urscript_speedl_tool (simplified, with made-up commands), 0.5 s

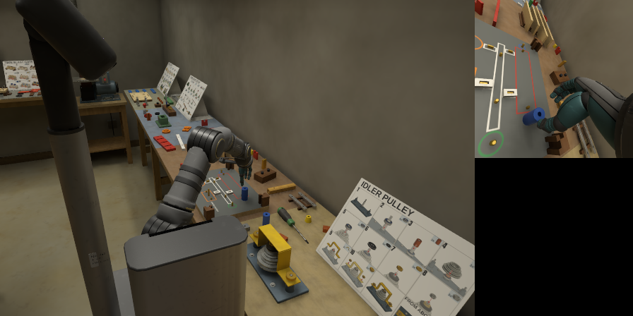R 43 648 1178, -1 100 2, 35 -2 94, 46, tips 12 10 105, 18 68 105, 4 69 105. Base. Camera 765, 1 42 91, 100 -2 0

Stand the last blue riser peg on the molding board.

speedl(in_tool([-0.049, -0.044, -0.007, 0.01, -0.02, -0.02]), a=5)
rq_move(108)
set_thumb([0.000, 0.000, 0.000])
set_index([0.000, 0.000, 0.000])
set_middle([0.000, 0.000, 0.000])
set_base([0.000, 0.000, 0.000])
